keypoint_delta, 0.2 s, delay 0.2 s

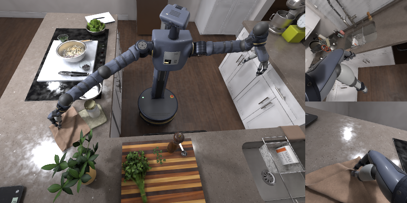R -538 925 364, 6 90 -42, -99 9 6, 0, tips 15 39 125, 16 53 126, 6 44 64, -10 41 57, -22 41 52. L 664 620 666, 0 100 0, -50 0 87, 96, tips 15 12 123, 21 -106 124, 4 -106 125, -13 -107 122, -28 -104 102. Camera 965, 6 85 53, 100 -7 0

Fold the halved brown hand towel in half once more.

R504490498510500503501501503t503525489i505476489m500500499r500502499l500501499 L500500500
